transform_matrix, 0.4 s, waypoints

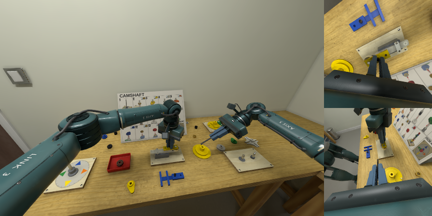R 500 -242 964, -12 81 -58, 99 14 -1, 4. L 512 -46 899, 0 0 -100, 54 84 0, 9. Base. Camera 121 -1 1311, 89 -1 -46, -1 -100 0
right matrix: -0.074 0.990 -0.118 0.500 0.571 0.139 0.809 -0.242 0.817 -0.008 -0.576 0.964; gripper: 0.004
left matrix: -0.844 0.537 0.004 0.512 0.537 0.844 -0.005 -0.046 -0.006 -0.002 -1.000 0.899; gripper: 0.009
base: 0.000 0.000 0.000

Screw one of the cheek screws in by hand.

right gripper: 0.000
left gripper: 0.017
